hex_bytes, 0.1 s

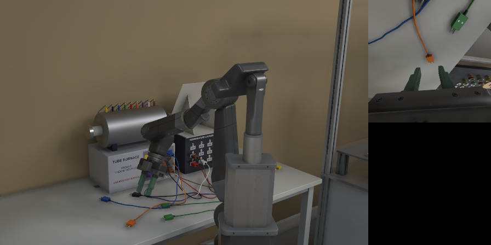R -149 666 1466, -30 87 -39, 79 0 -62, 39. Base. Camera 781, 0 25 97, 100 -1 0

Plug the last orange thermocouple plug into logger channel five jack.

7A87DC8CE7AF7FD775A51800800800
